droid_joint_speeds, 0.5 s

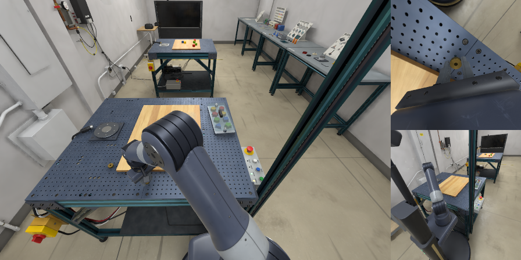R joints -50 50 78 0 52 -1, 387 388 44, 0 0 -100, -77 63 0, 27. Torso joints 504. Base. Head 0 43. Camera 24 155 715, 73 0 -68, 0 -100 0

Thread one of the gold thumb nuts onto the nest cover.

[0.00, -0.01, 0.00, 0.00, 0.02, 0.00, 1.00, 0.093, 0.000, 0.000, 0.000, 0.00, 0.00]
